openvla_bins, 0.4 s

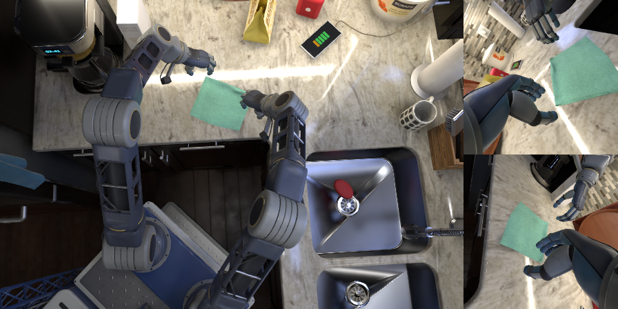R 64 -135 1172, 1 21 98, -75 -64 14, 41, tips 13 13 104, 18 66 106, 3 67 105, -11 67 102. L -99 -259 1191, -1 20 98, -99 11 -4, 42, tips 12 -12 104, 18 -66 105, 3 -67 105, -11 -67 102. Camera 2110, 0 -19 -98

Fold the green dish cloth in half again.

129 151 121 131 117 74 143 128 127 128 128 128 128 128 128 128 128 128 128 120 132 125 131 142 183 143 128 129 128 128 128 128 128 128 128 128 128 128
